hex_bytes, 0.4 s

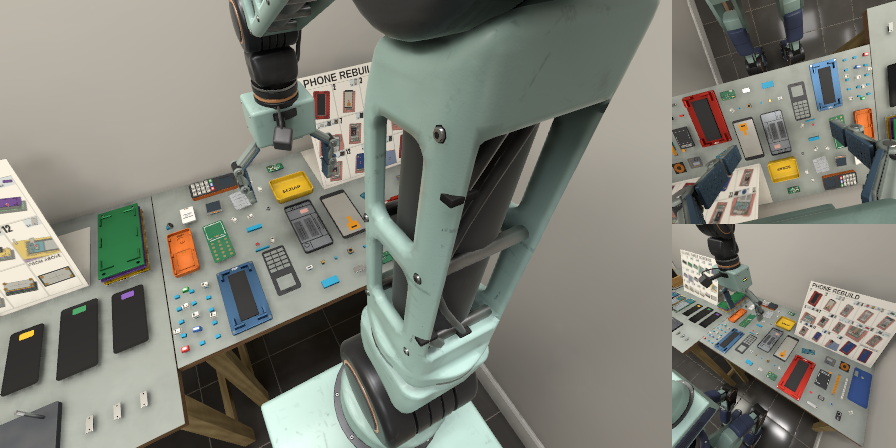R -85 420 422, 0 100 0, -90 0 -45, 138. Base. Camera 660, 0 78 62, 100 0 0

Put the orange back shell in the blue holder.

7E197291E80080080010C8047FE800
